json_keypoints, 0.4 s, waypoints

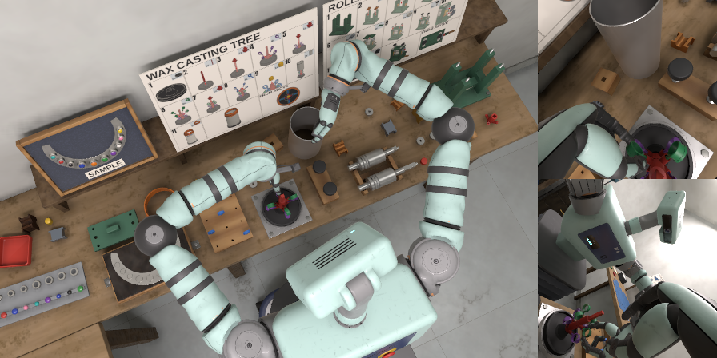R 500 -125 234, -14 48 -86, -74 52 42, 17, tips 13 19 104, 13 60 106, 5 37 62. L 442 4 100, -59 -4 -81, -80 17 58, 9, tips 13 -23 104, 13 -53 105, 6 -36 60. Base. Camera 139 158 1337, 26 -11 -96, -40 -92 0
{"right": {"points": [517.7, -182.6, 337.7, 514.3, -134.7, 226.2, 486.5, -115.1, 241.7], "thumb": [12.8, 18.6, 104.2], "index": [13.1, 60.5, 105.7], "middle": [4.8, 36.8, 62.5]}, "left": {"points": [512.9, 8.5, 196.8, 430.8, 6.2, 108.3, 453.8, 1.3, 91.7], "thumb": [12.8, -23.5, 104.1], "index": [12.7, -53.4, 105.2], "middle": [5.5, -36.2, 60.1]}, "base": [0.0, 0.0, 0.000]}

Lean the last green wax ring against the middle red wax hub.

{"right": {"points": [517.4, -182.4, 337.9, 514.2, -134.7, 226.3, 486.1, -114.8, 242.0], "thumb": [12.6, 18.6, 104.2], "index": [13.0, 60.4, 105.7], "middle": [4.7, 36.9, 62.6]}, "left": {"points": [513.5, 8.8, 195.4, 429.7, 6.7, 108.2, 454.0, 1.5, 90.3], "thumb": [12.7, -21.7, 104.1], "index": [12.7, -55.1, 105.3], "middle": [5.5, -36.1, 59.9]}}
